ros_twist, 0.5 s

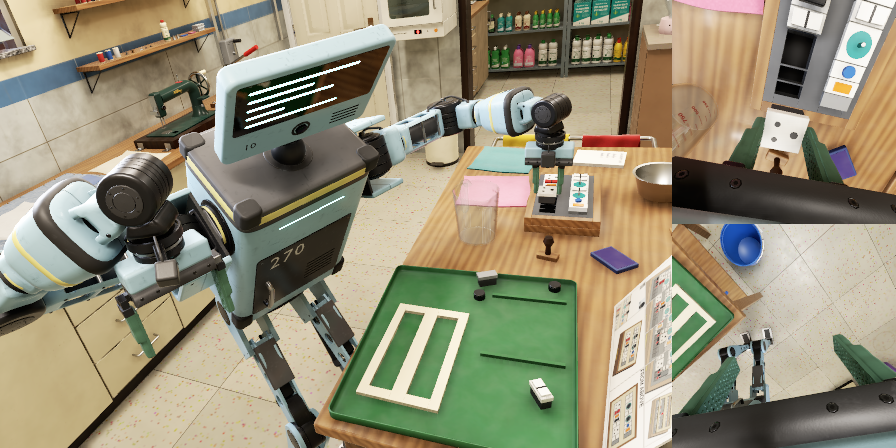R 380 -359 339, 0 0 -100, 0 -100 0, 110. L 338 611 128, 0 -1 -100, 89 45 0, 44. Base. Camera 972 -484 757, -73 49 -48, 62 77 -16

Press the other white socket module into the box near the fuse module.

right_twist: {linear: {x: 0.000, y: 0.000, z: 0.000}, angular: {x: 0.00, y: 0.00, z: 0.00}}
right_gripper: {position: 0.110}
left_twist: {linear: {x: -0.065, y: 0.133, z: -0.044}, angular: {x: 0.00, y: 0.00, z: 0.00}}
left_gripper: {position: 0.034}
cmd_vel: {linear: {x: 0.000, y: 0.000}, angular: {z: 0.000}}
